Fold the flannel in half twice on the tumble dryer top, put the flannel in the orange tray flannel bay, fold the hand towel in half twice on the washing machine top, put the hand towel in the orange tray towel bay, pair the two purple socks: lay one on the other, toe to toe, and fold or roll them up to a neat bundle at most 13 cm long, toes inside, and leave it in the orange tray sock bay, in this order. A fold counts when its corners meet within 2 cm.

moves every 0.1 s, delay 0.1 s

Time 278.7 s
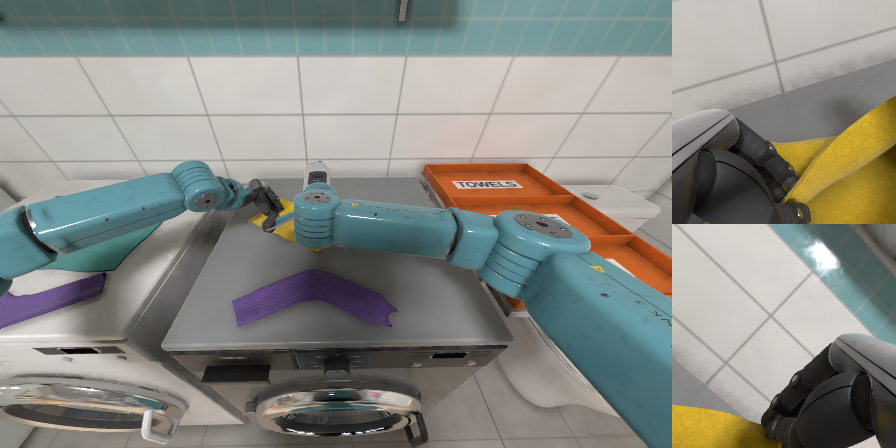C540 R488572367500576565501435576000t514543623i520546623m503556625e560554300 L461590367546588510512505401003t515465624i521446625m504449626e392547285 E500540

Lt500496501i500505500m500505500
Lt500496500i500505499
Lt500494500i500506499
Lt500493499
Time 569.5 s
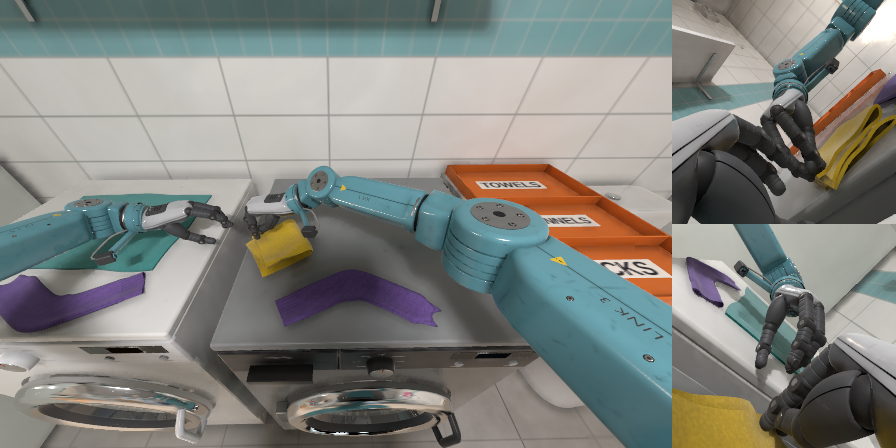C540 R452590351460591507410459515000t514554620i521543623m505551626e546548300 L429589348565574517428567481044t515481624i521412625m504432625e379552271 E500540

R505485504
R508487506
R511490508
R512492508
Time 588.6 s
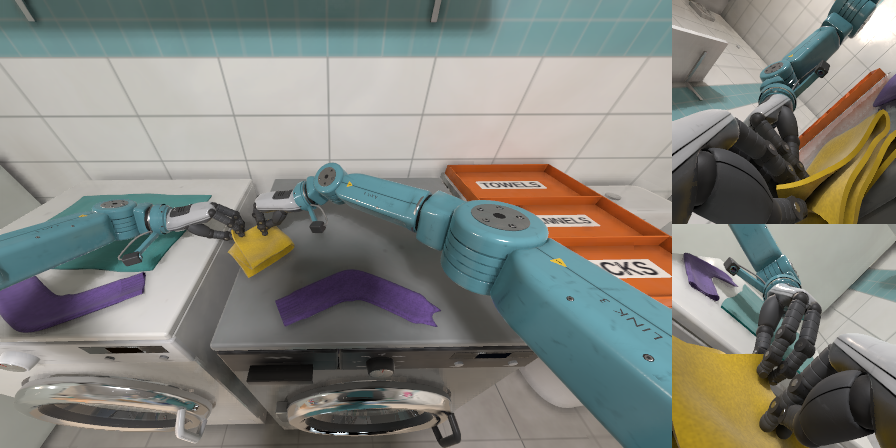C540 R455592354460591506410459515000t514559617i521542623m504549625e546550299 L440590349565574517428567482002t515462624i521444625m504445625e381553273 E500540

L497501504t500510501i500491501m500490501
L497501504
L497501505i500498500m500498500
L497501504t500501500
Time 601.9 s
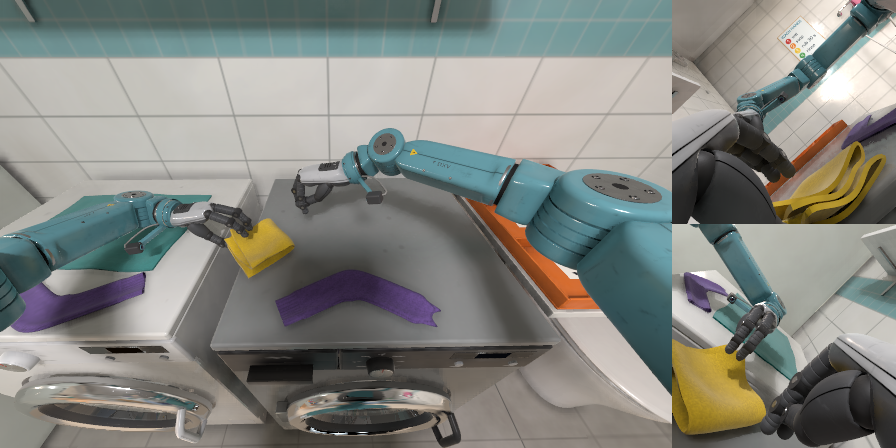C540 R480576355460591506410459515000t513561616i520540621m503549624e571540300 L442589344572570496431572504047t515485625i521426625m504420625e392556283 E500540

L499502500t501488498i500512498m500503499
Lt500498500i500501500m500503500
Lt501493499i500504500m500505500
Lt501485497i500508498m500508499
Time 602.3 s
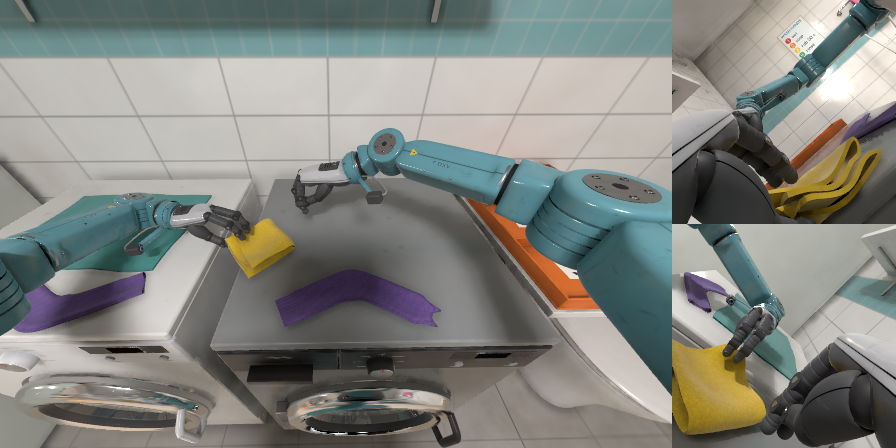C540 R480576355460591506410459515000t513561616i520540621m503549624e571540300 L441590344572570496431572505034t515478624i521432625m504425625e392556284 E500540

Lt500501500i500496500m500501500
hold
hold
Li500497501
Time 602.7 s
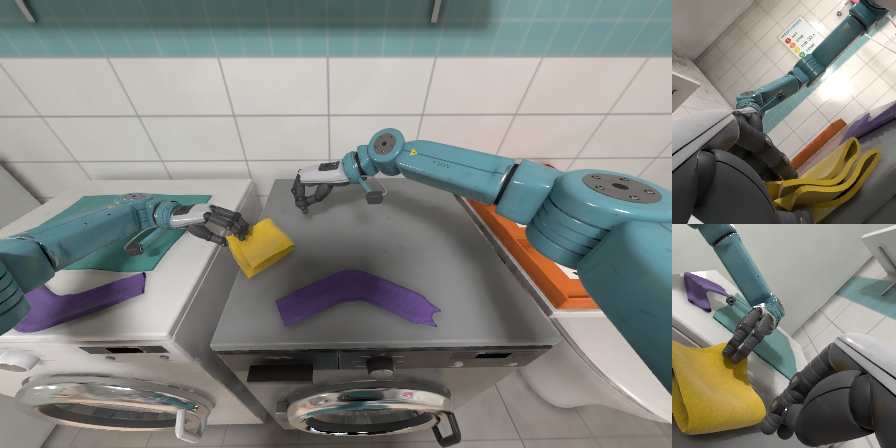C540 R480576355460591506410459515000t513561616i520540621m503549624e571540300 L441590344572570496430572505033t515476624i521429625m504428625e392556284 E500540

hold
hold
L499500500t500497500i500503500m500503500
Lt500495500i500506500m500505500
L499501500499499499500i500506500
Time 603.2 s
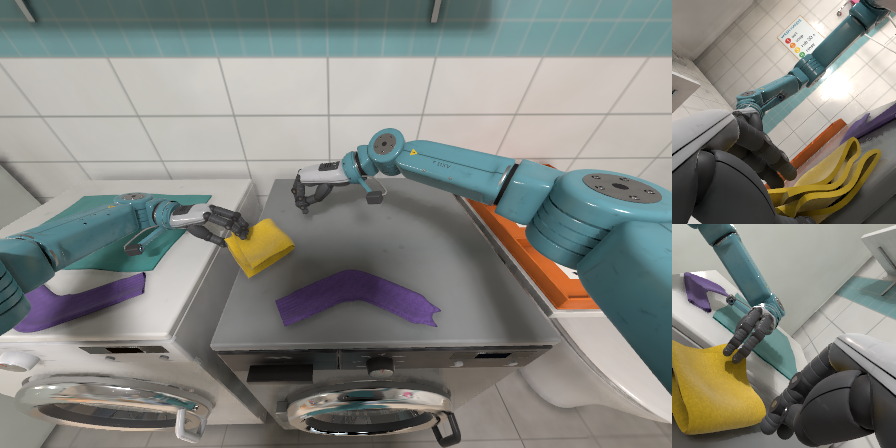C540 R480576355460591506410459515000t513561616i520540621m503549624e571540300 L441590344572570496430572505032t515477624i521430626m504430625e392556284 E500540

L499501500t500496500i500506500m500505500
L498501500500500500500t500497500i500506500m500505500
Lt500497500i500506500m500505500
Lt500496500i500506500m500505500
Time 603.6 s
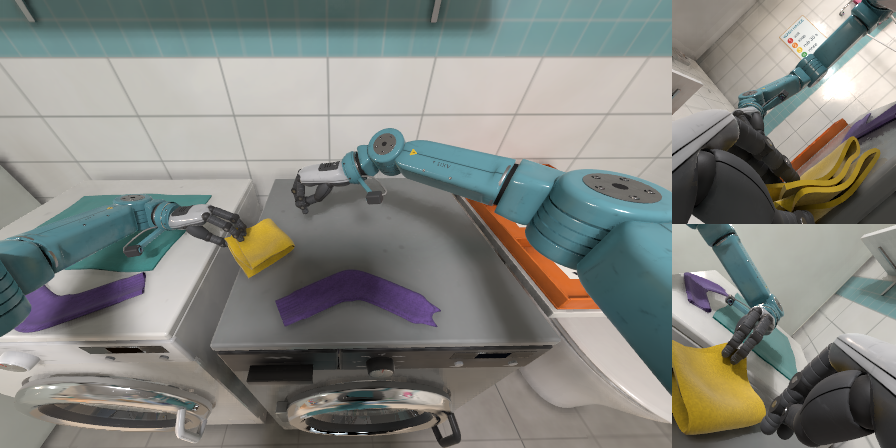C540 R480576355460591506410459515000t513561616i520540621m503549624e571540300 L440590344572569496431572504021t515472624i521437626m505436625e392556283 E500540

Li500506500m500505500
Lt500496500i500507499m500505500
Lt500496500i500507499m500505500
Lt500495500i500507500m500505500
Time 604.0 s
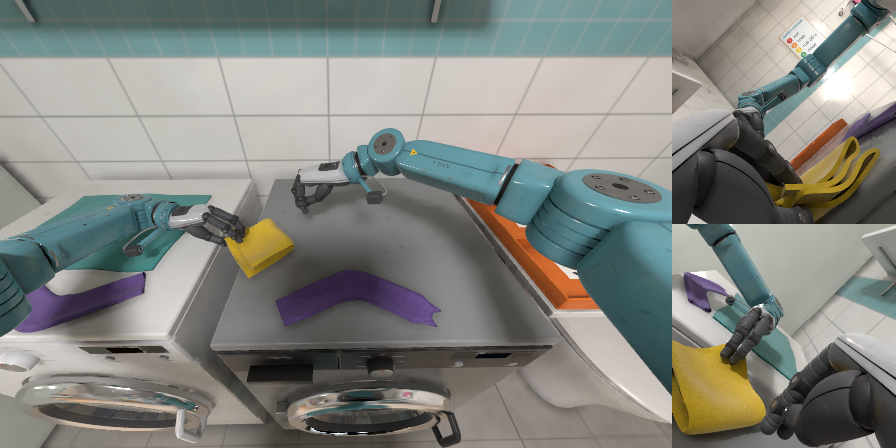C540 R480576355460591506410459515000t513561616i520540621m503549624e571540300 L440590344572569496431572504013t516470625i521443626m505441626e392556283 E500540

Lt500494500i500506500m500506500
Lt500495499i500508498m500506499
Lt500497499i500508497m500507499
Li499505499m500507499
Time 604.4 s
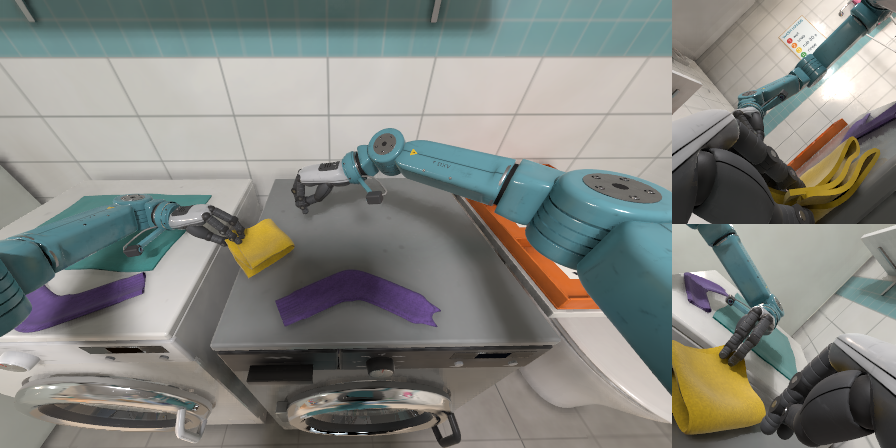C540 R480576355460591506410459515000t513561616i520540621m503549624e571540300 L440590344572569496431572504010t516472626i522447626m504445626e392556284 E500540

Li499503499m500507499
Lt499494499m500505499
Lt501481495i499511496m500506497
Lt502468489i498519492m500509494
Lt504460483i497525488m501513492
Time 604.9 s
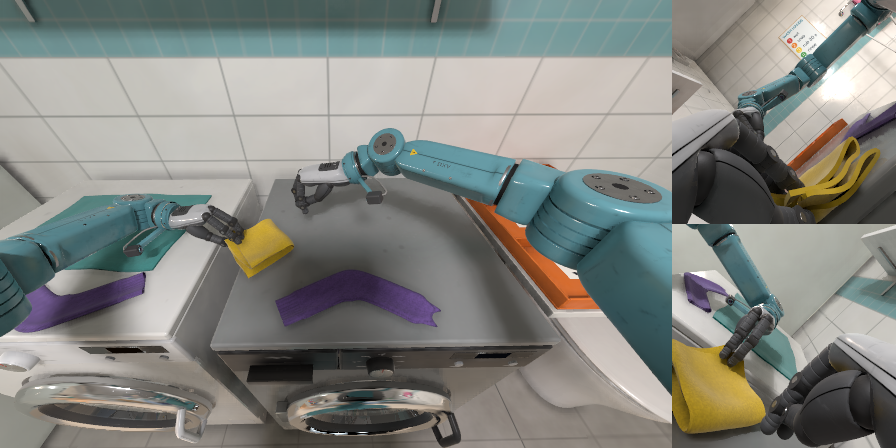C540 R480576355460591506410459515000t513561616i520540621m503549624e571540300 L440590344572569496431572504007t516471625i521448626m504448626e392556283 E500540

hold
Lt504462483
Lt504462483i497525487
R502499500500501501500t505507496i499493496m502493496 L500499500t504461483m504513493
R506498499500503501500t504492503i500505501m501501499 L500497500500500501500m504514493
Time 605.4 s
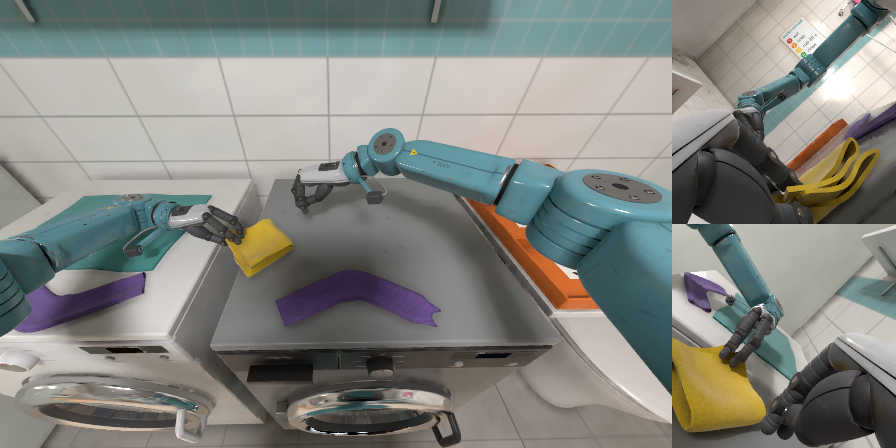C540 R480576355460591506410459515000t513561616i520540621m503549624e572540300 L440590344572569496431572504006t515469625i521449626m501449626e392556283 E500540

R512496499500505501500t502477507i502518504m501510501 L501494500500500502500
R517493498500507502500t501470508i501519504m500512501 L503492499500500502500i497526487
R521492498501509503500i501517504m500511501 L504489499500500503500
R524491497501511503500i502519506m500511502 L505486500500500504500
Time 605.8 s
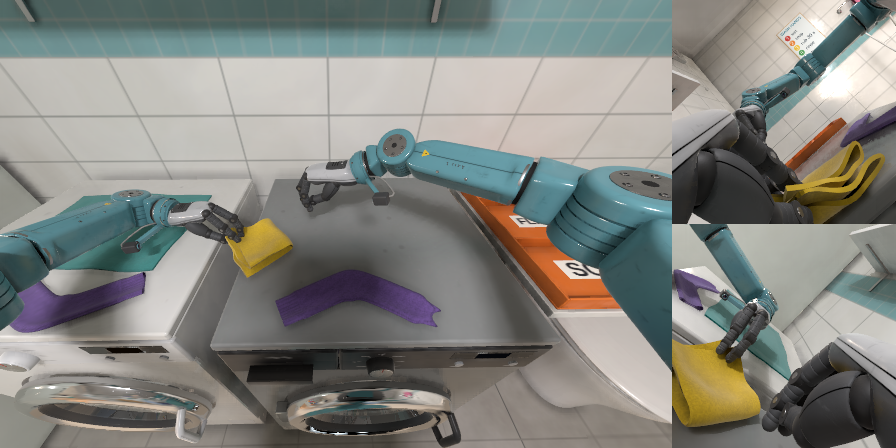C540 R486574354458590510413457523000t513559614i520542619m503552623e581537298 L441588344570571496429570504005t516469625i521449626m502449626e390553283 E500540

R526490497501512503500t501470510m500512503 L506484500500500504500
R527491497501512503500i502520507 L507484500500500504500t504460482
R527491496501512503500i502520507 L508483500500500505500
R528490496501512503500 L509482500501499505500
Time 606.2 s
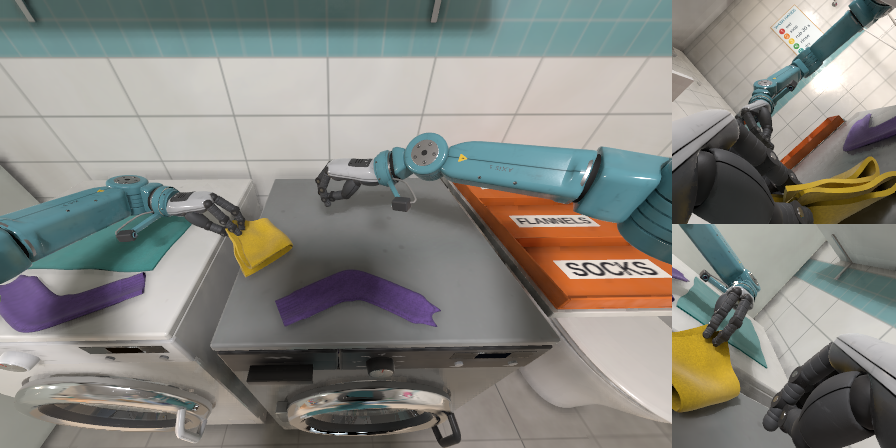C540 R497570354457588520420453537000t513559614i520542618m503554622e594529291 L444581344565576496425566504005t515469625i521449626m502449626e388548282 E500540

R528491495501513502500i501521507 L511481500501499506500
R528493496501513502500t501471510 L512481499500499506500m503514492
R528493496502513502500 L514479500500498506500
R528493496501513502500e503462479 L515478500500498507500
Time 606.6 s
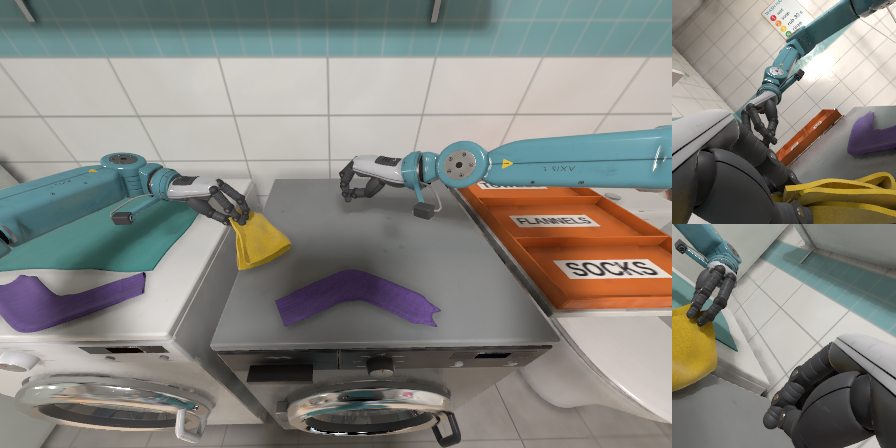C540 R509566352458586529430449550000t513558614i521544619m503556623e599513283 L448573344558581497419559503005t516470625i521450626m504449626e387542281 E500540

R528492496501514502500 L517478500501498507500i497525487
R528494497502514502500 L519478500500497506500
R527494496503514502500e506482482 L520479500500496506500
R526494495503514502500e513494483 L521480500500496506500
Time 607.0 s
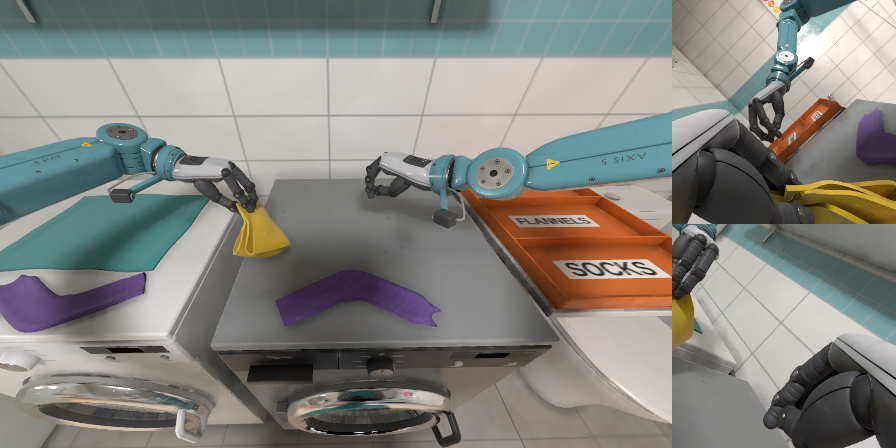C540 R521563351461583540444444561000t513558615i521544619m503556623e601502275 L456564344550586499414550500005t516470625i521450626m507449626e388535281 E500540

R526495495502514501500e517501484 L522479500500495506500e506478502
R525496495502515501500e517504485 L522479500500495506500
R526495494503515501500e517505486 L520476500500493506500
R528496494503514501500e519508485 L517476502500490505500
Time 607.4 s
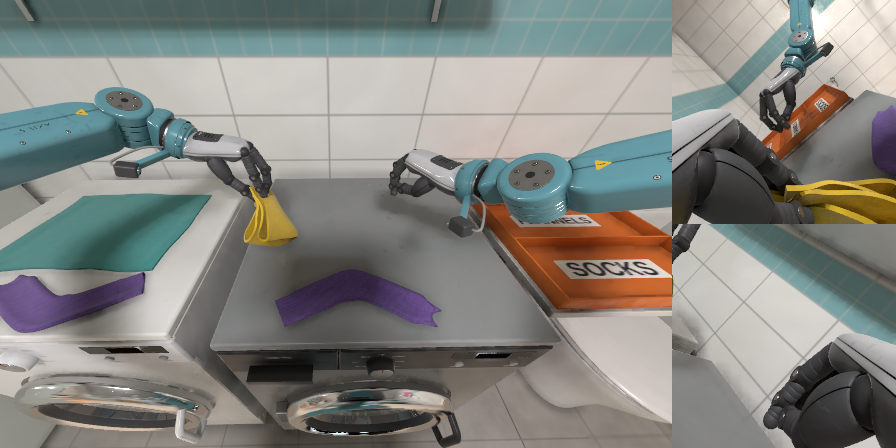C540 R532560349469580551460441570000t513558615i521544619m503556623e609503268 L464555344542591503410542493005t516470625i521450625m507450626e390525281 E500540

R527496495503513501500 L514475503500488504500
R523499496502512501500e515511489 L511479503499488504500
R517498497502509501500 L507482504499490503500
R513499498501507501500e509509495 L505486503500493503500
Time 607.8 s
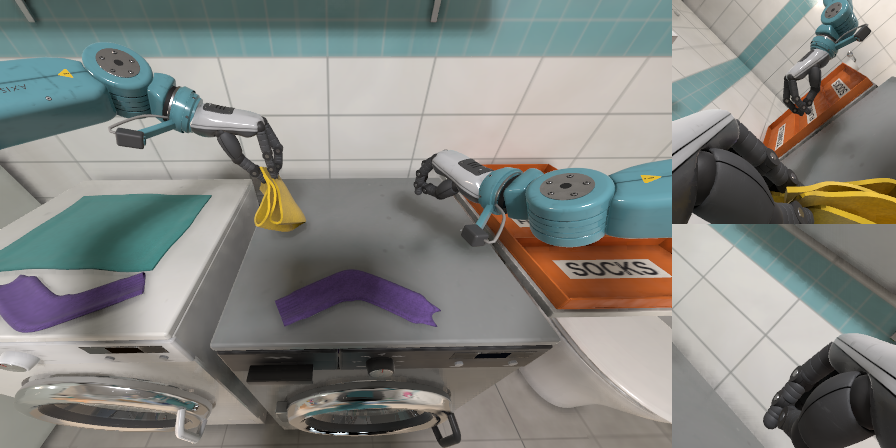C540 R543559347478578559474437573000t513557615i521544619m503556623e615507263 L470545345535593508409536478005t515470626i521451625m507450626e392516280 E500540

R508499499501505500500 L503491502500496502500
L501497501500498501500
hold
hold
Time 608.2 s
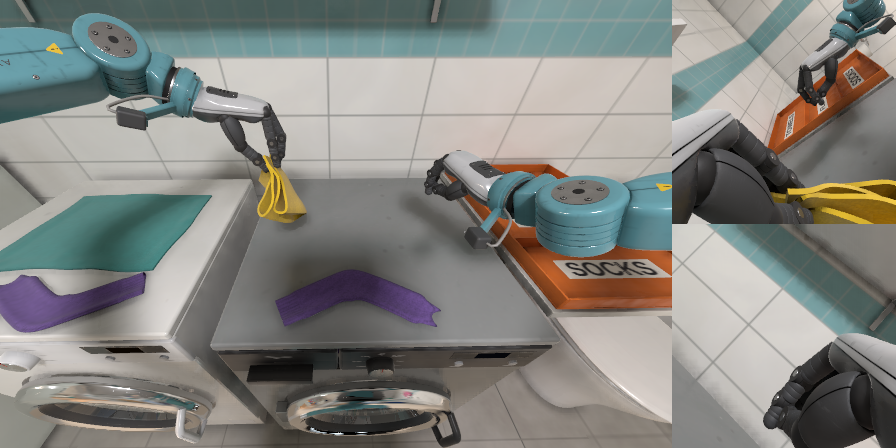C540 R546559347481577561478436574000t513557615i521544619m503556623e616508262 L471543346533594510410534473005t515471626i521451625m507450626e393514279 E500540

hold
E499500
E485500
E457500
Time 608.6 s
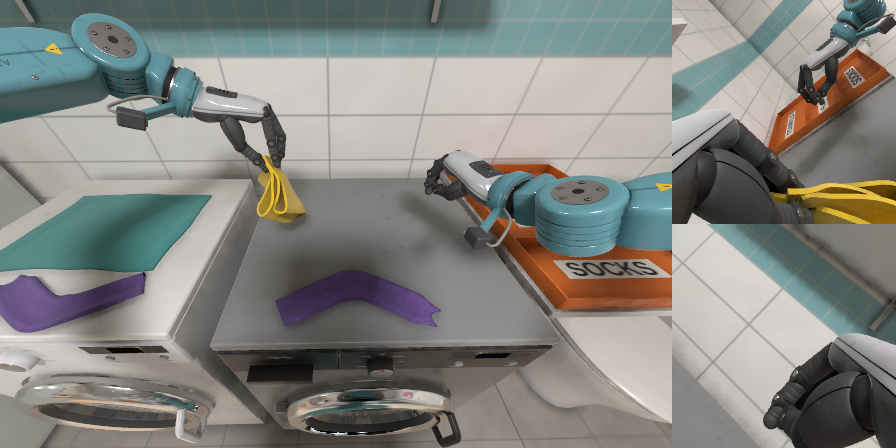C540 R546559347481577561478436574000t513557615i521544619m503556623e616508263 L470543346533594510410534473005t515471626i521451625m507450626e393514279 E500540

E423500
E394500
E376500
E374500
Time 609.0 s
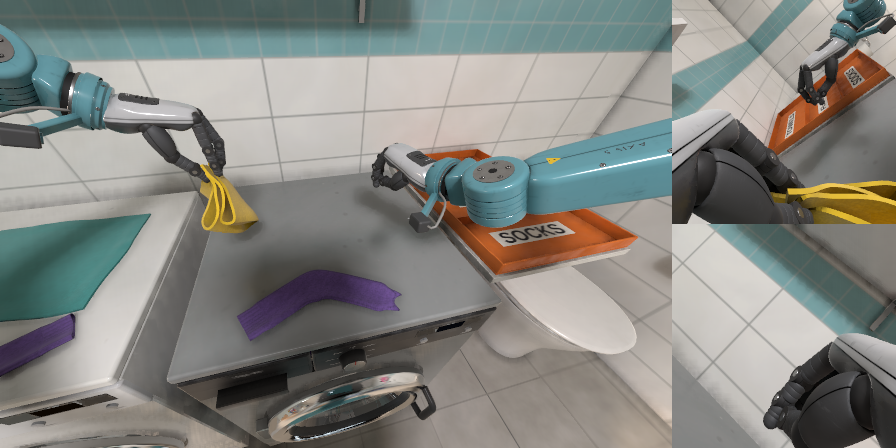C540 R504559356462577551455436562000t513557615i521544619m503556623e599508300 L433543330528594520424534444005t515471626i521451625m507450626e382514241 E481540

E388500
E416500
hold
hold
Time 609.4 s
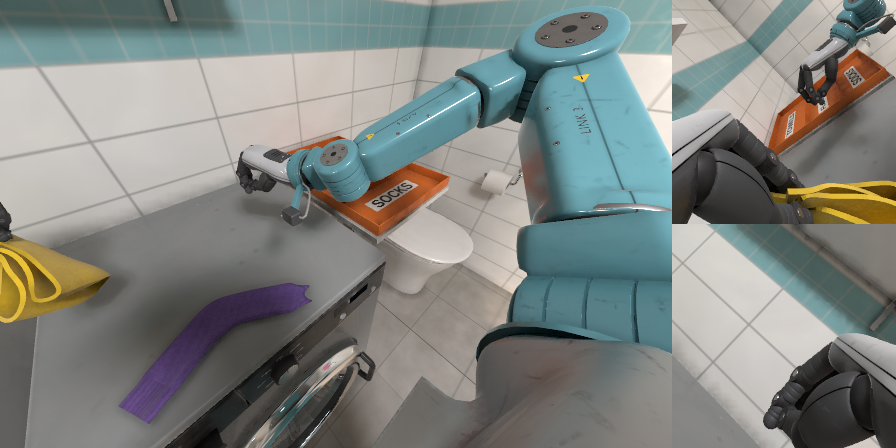C540 R447559345443577529432436536000t513557615i521544619m503556623e557508337 L395543290516594530457534416005t515471626i521451625m507450626e389514188 E454540

hold
hold
hold
hold
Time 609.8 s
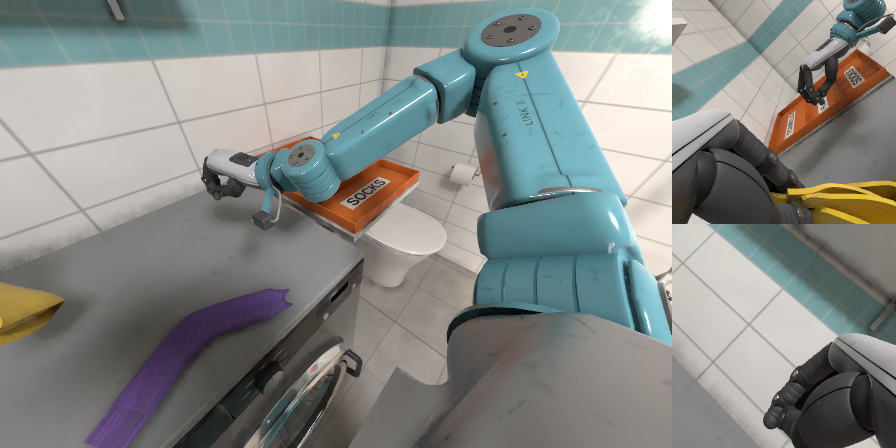C540 R442559343442577526430436532000t513557615i521544619m503556623e552508339 L393543286514594531461534415005t515471626i521451625m507450626e391514183 E451540

hold
hold
hold
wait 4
E514500
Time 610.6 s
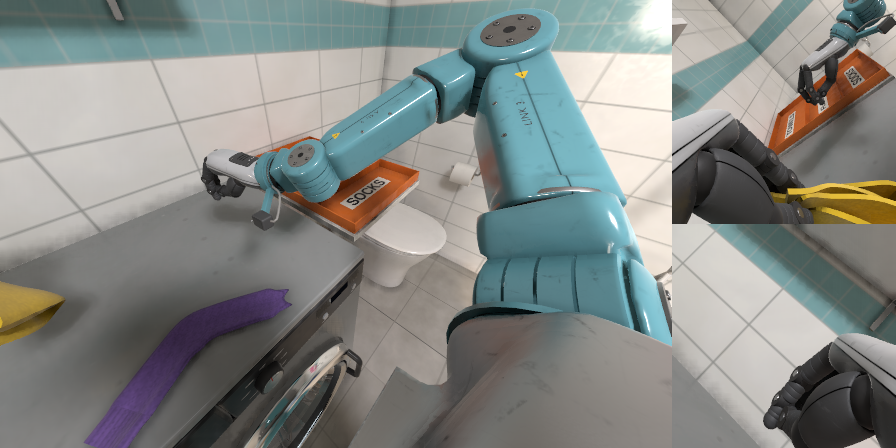C540 R442559343442577526430436532000t513557615i521544619m503556623e552508339 L393543286514594531461534415005t515471626i521451625m507450626e391514183 E451540

E540500
E574500
E606500
E628500
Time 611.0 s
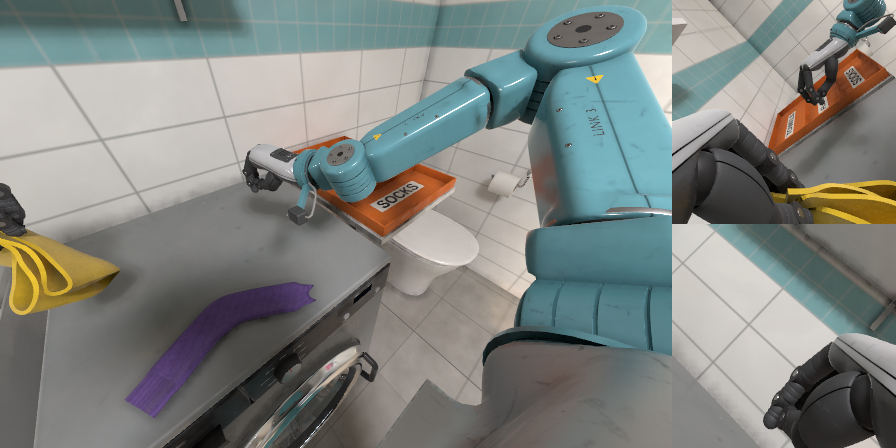C540 R473559353451577540441436549000t513557615i521544619m503556623e578508322 L411543311522594526440534428005t515471626i521451625m507450626e383514212 E466540

E637500
E631500
E613500
E582500
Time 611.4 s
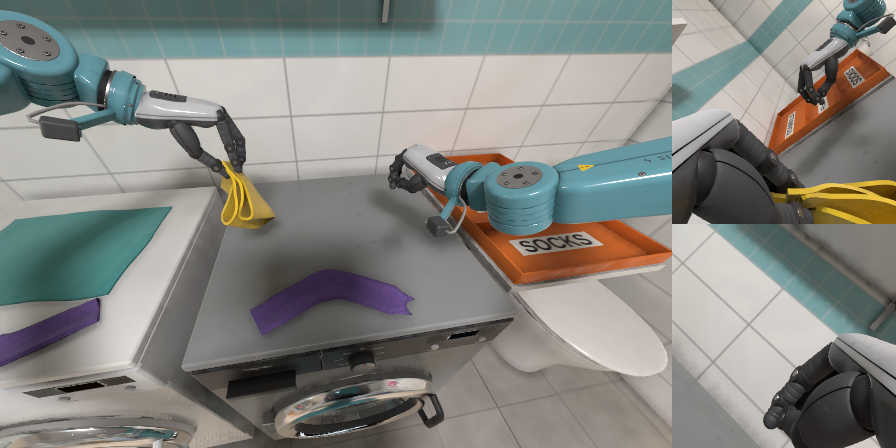C540 R544559347480577561477436574000t513557615i521544619m503556623e616508264 L469543346533594510410534472005t515471626i521451625m507450626e392514278 E499540

E547500
hold
hold
hold
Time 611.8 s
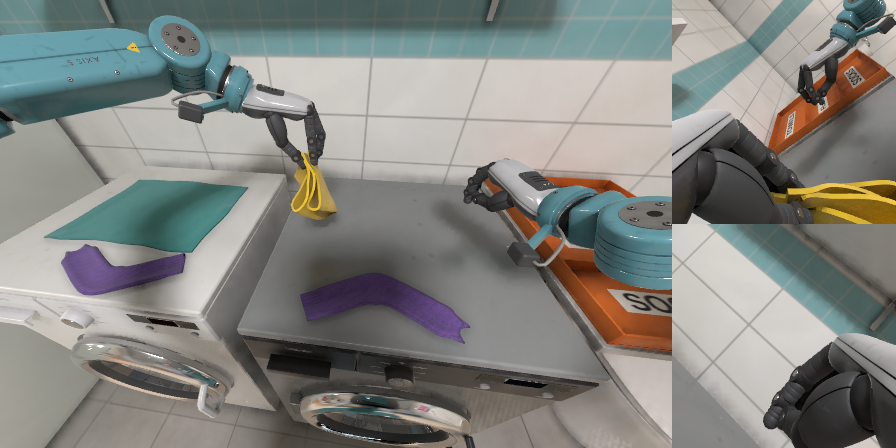C540 R563559339490577563489436576000t513557615i521544619m503556623e620508245 L488543349534594505407534486005t515471626i521451625m507450626e401514294 E508540

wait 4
B500499500
B499491499
B498479497
B496466496
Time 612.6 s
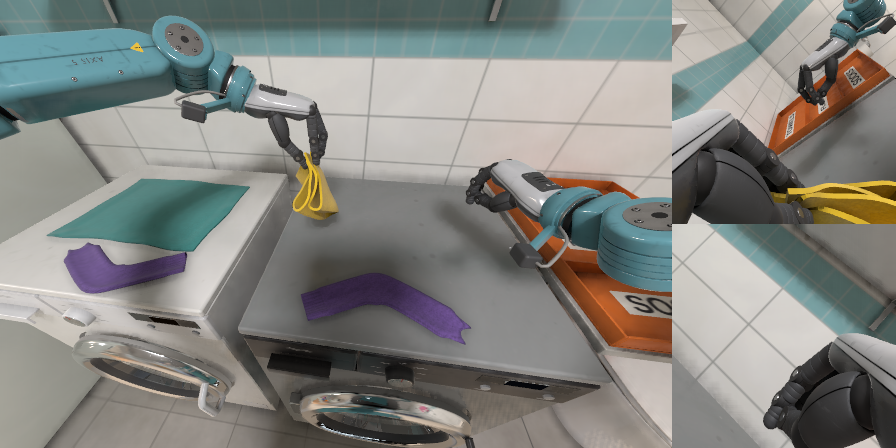C540 R563559338491577563489436576000t513557615i521544619m503556623e622508244 L488543349534594505407534487005t515471626i521451625m507450626e404514294 E509540

L503499499 B495456495
B494447494
B494441493
B494438492
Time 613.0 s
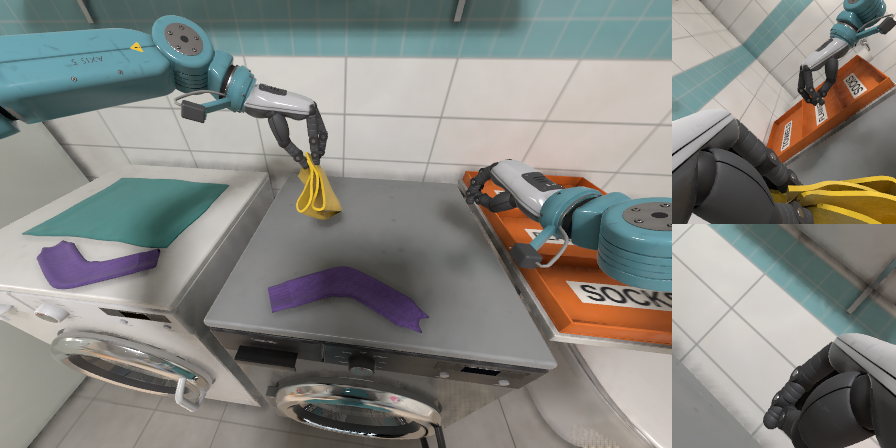C540 R563559338491577563489436576000t513557615i521544619m503556623e624508243 L488543349534594505407534487005t515471626i521451625m507450626e405514294 E509540

B493439492
B493442493
B494447494
B496455494
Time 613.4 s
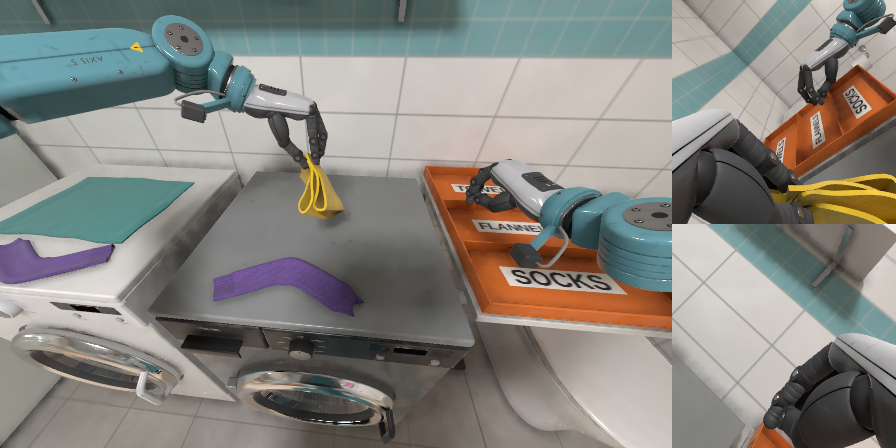C540 R563559338490577563489436576000t513557615i521544619m503556623e622508244 L488543349534594505407534487005t515471626i521451625m507450626e404514294 E509540

B497465495
B498477497
B499489499
B502494494
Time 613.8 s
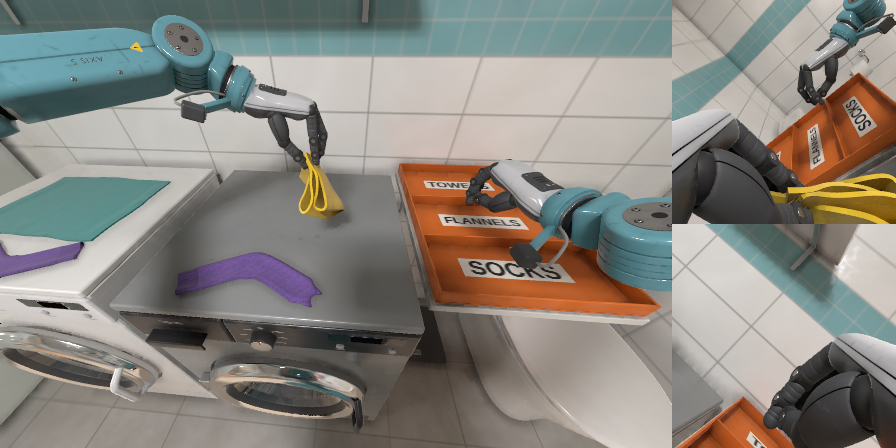C540 R563559338490577563489436576000t513557615i521544619m503556623e620508245 L488543349533594505407534487005t515471626i521451625m507450626e401514295 E509540

B507487481
B512474465
B517462450
B520453440
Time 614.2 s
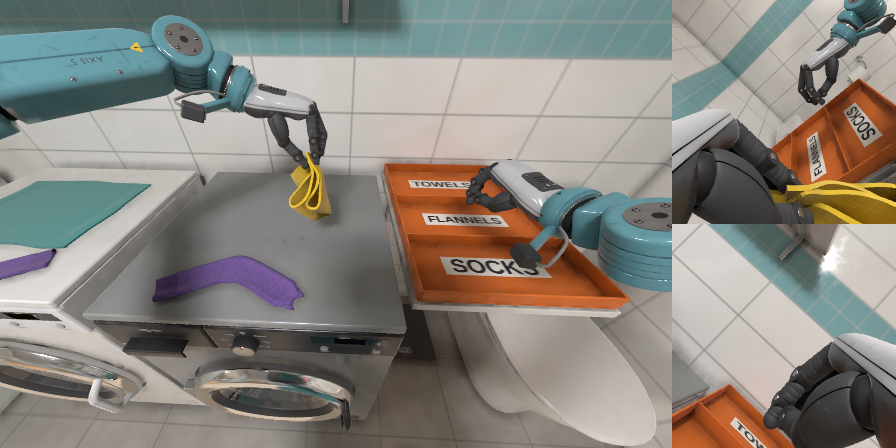C540 R563559338491577563489436576000t513557615i521544619m503556623e624508242 L488543349534594505407534487005t515471626i521451625m507450626e406514297 E509540

B522448434
B522447431
B522448432
B520453438
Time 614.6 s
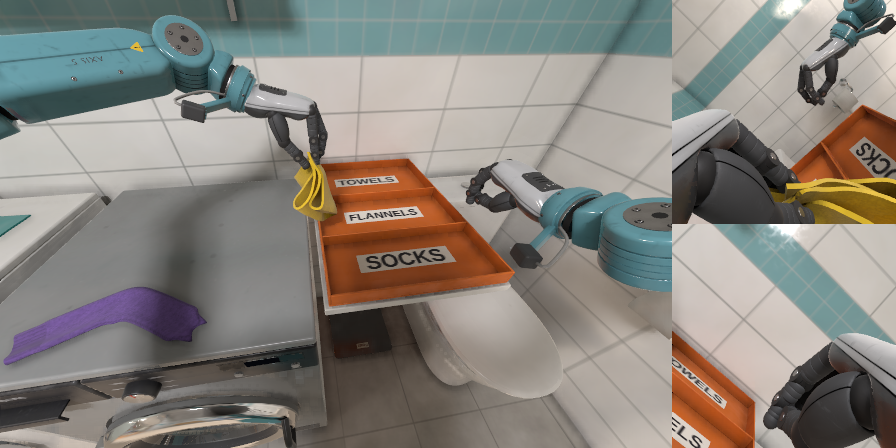C540 R563559338490577563489436576000t513557615i521544619m503556623e624508242 L488543349534594505407534487005t516471626i521451625m507450626e407514298 E509540

B518460447
B514469459
B509481474
B503493490
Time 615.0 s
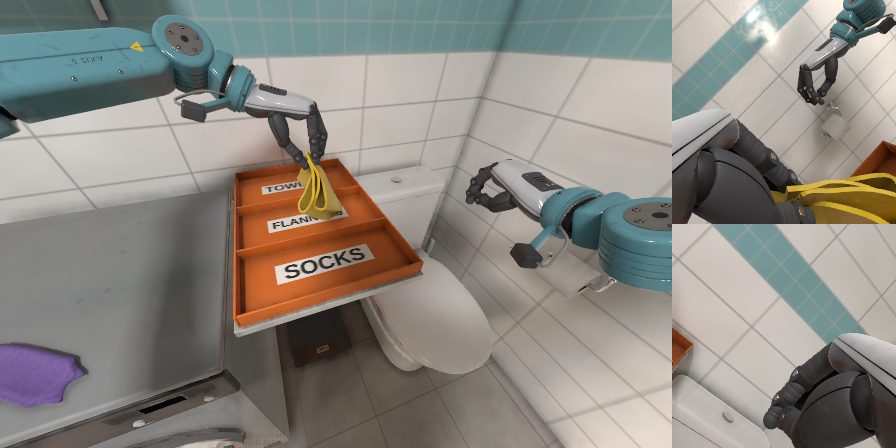C540 R563559338490577563489436576000t513557615i521544619m503556623e620508244 L488543349533594505407534486005t517471626i521451625m507450626e402514295 E509540

hold
hold
hold
hold
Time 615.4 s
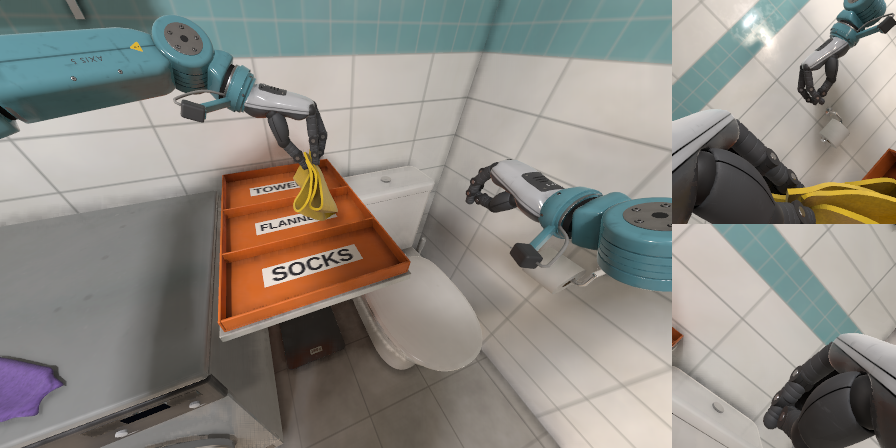C540 R563559338490577563489436576000t513557615i521544619m503556623e620508245 L488543349534594505407534487005t517471626i521451625m507450626e402514295 E509540

hold
hold
hold
hold
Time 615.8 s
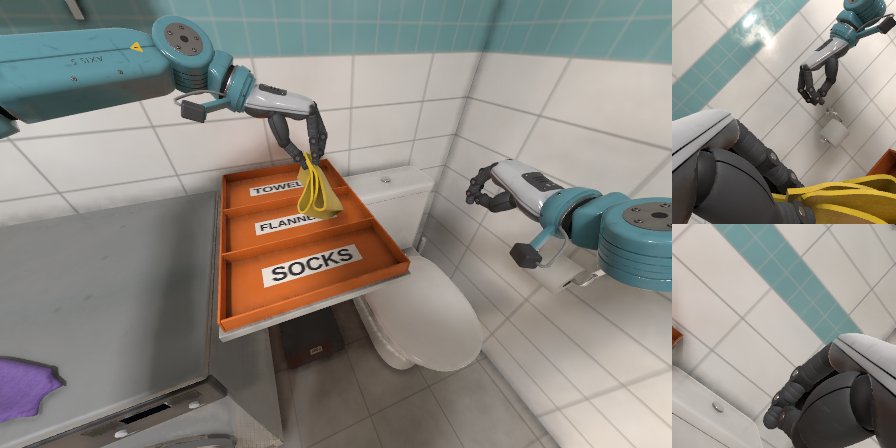C540 R563559338490577563489436576000t513557615i521544619m503556623e620508244 L488543349534594505407534487005t517471626i521451625m507450626e401514295 E509540

hold
hold
hold
hold
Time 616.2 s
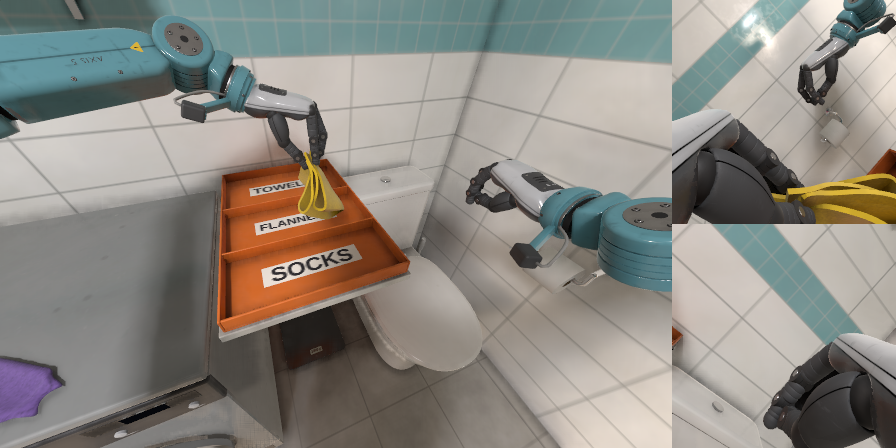C540 R563559338490577563489436576000t513557615i521544619m503556623e620508244 L488543349534594505407534487005t517471626i521451625m507450626e401514294 E509540

hold
hold
hold
hold
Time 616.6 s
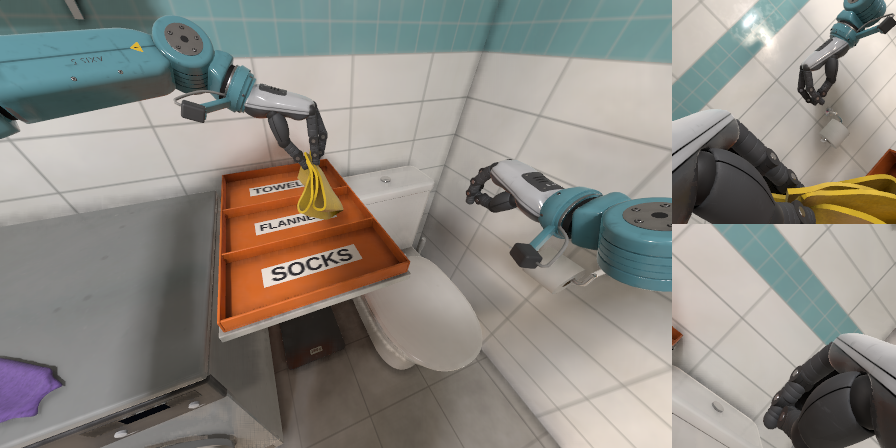C540 R563559338490577563489436576000t513557615i521544619m503556623e620508244 L488543349534594505407534487005t517471626i521451625m507450626e401514294 E509540

hold
hold
hold
hold
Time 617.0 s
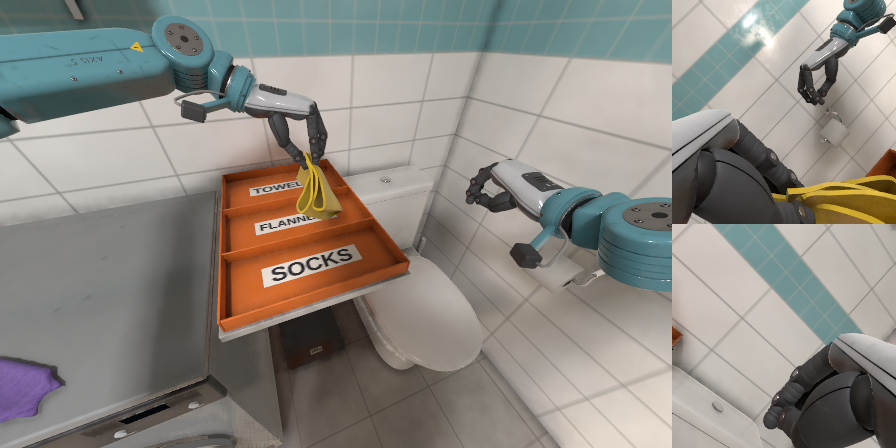C540 R563559338490577563489436576000t513557615i521544619m503556623e620508244 L488543349534594505407534487005t517471626i521451625m507450626e401514294 E509540

hold
hold
hold
hold
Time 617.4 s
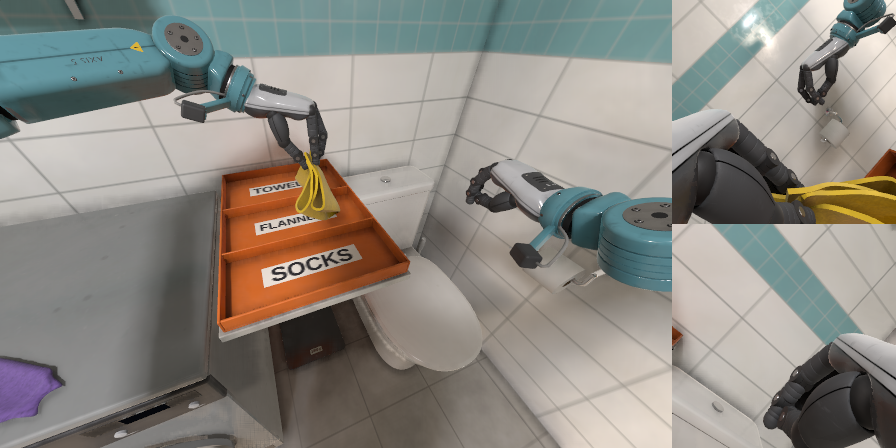C540 R563559338490577563489436576000t513557615i521544619m503556623e620508244 L488543349534594505407534487005t517471626i521451625m507450626e401514294 E509540

hold
hold
hold
hold
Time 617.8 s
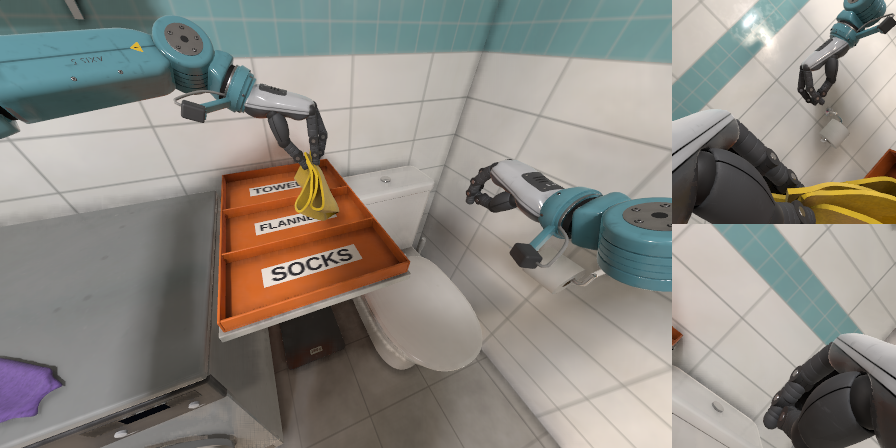C540 R563559338490577563489436576000t513557615i521544619m503556623e620508244 L488543349534594505407534487005t517471626i521451625m507450626e401514294 E509540

hold
hold
hold
hold
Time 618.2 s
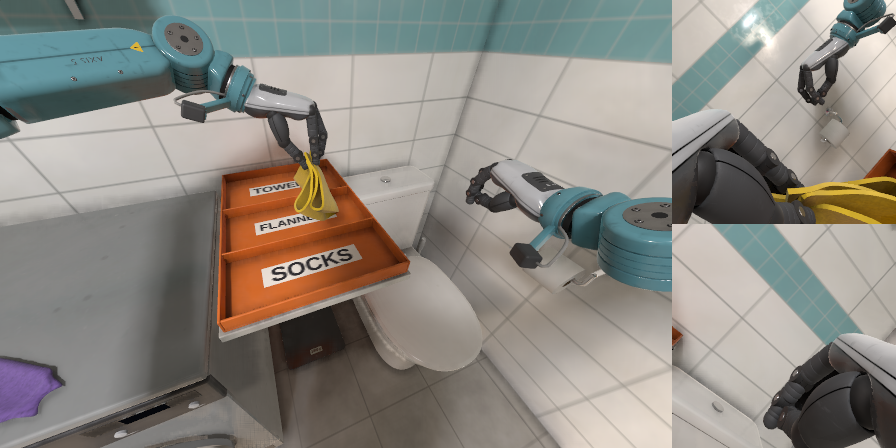C540 R563559338490577563489436576000t513557615i521544619m503556623e620508244 L488543349534594505407534487005t517471626i521451625m507450626e401514294 E509540

hold
hold
hold
hold
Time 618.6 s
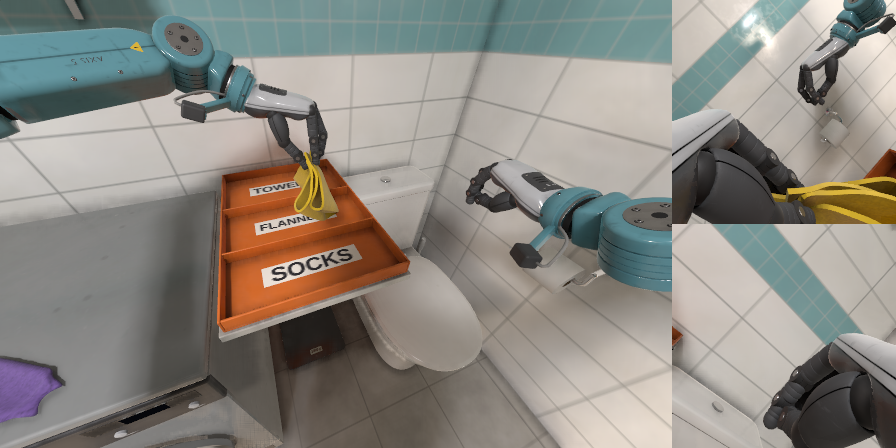C540 R563559338490577563489436576000t513557615i521544619m503556623e620508244 L488543349534594505407534487005t517471626i521451625m507450626e401514294 E509540

hold
hold
hold
hold
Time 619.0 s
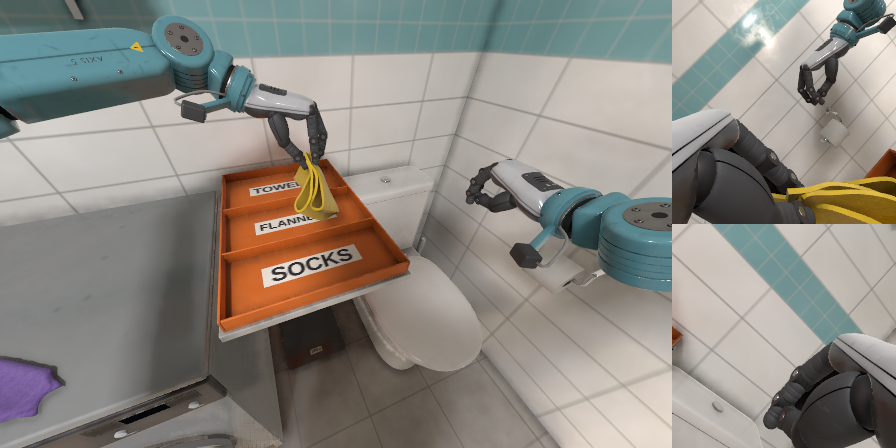C540 R563559338490577563489436576000t513557615i521544619m503556623e620508244 L488543349534594505407534487005t517471626i521451625m507450626e401514294 E509540

hold
hold
hold
hold
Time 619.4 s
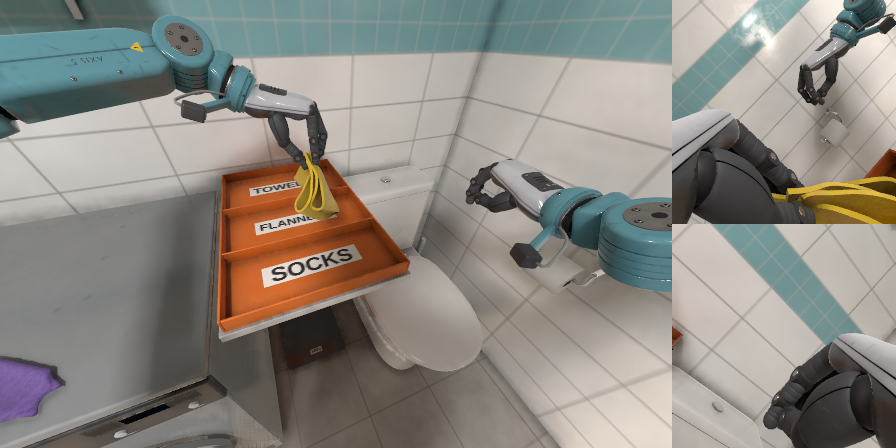C540 R563559338490577563489436576000t513557615i521544619m503556623e620508244 L488543349534594505407534487005t517471626i521451625m507450626e401514294 E509540

hold
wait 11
L500500503500499500500
L501500507500498500500
L502501512500497501500
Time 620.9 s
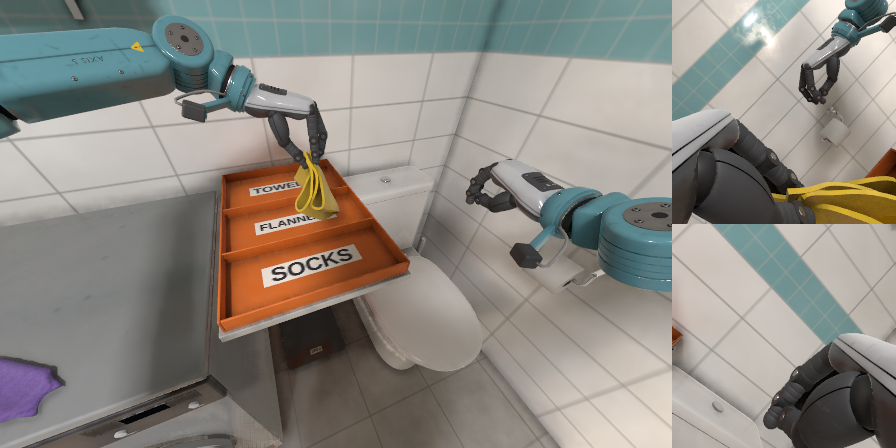C540 R563559338490577563489436576000t513557615i521544619m503556623e620508244 L488543351534594505407534485005t517471626i521451625m507450626e402514295 E509540

L502501516500496501500
L502502519500494501500
L502503521500493501500
L503503522500493502500
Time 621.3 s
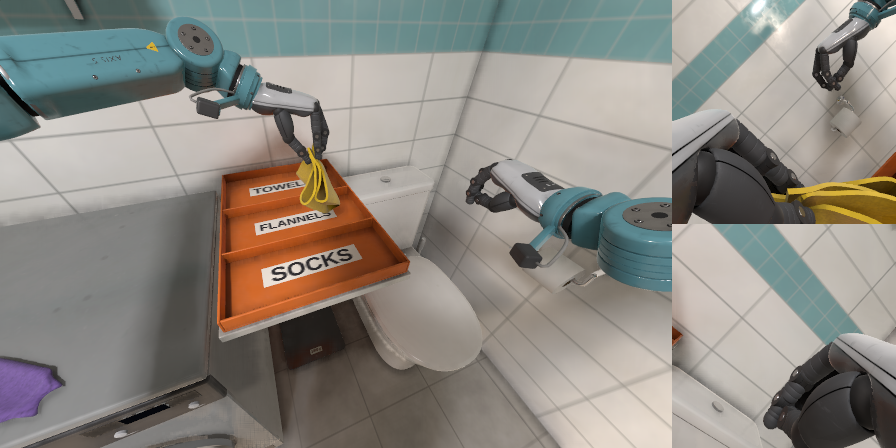C540 R563559338491577563489436576000t513557615i521544619m503556623e620508244 L489544358532595507408533478005t516471626i521451625m507450626e406513297 E509540

L502503522500493502500
L502503522500493502500
L502503522500492501500
L501504522500492501500
